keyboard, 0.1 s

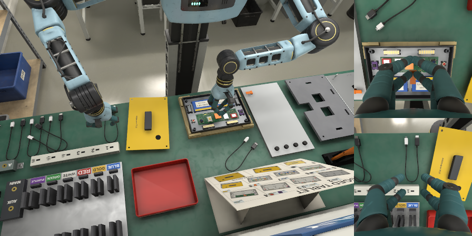R -236 690 397, -6 97 24, 98 0 21, 31, tips 19 -24 131, 19 24 131, -19 24 131, -19 -24 131. L 209 731 480, 6 97 -25, -98 1 -19, 0, tips 18 4 129, 19 -5 130, -19 -8 130, -19 9 130. Base. Camera 1631, 4 86 51, 100 -5 0

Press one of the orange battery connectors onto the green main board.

L> a8 f12 w1
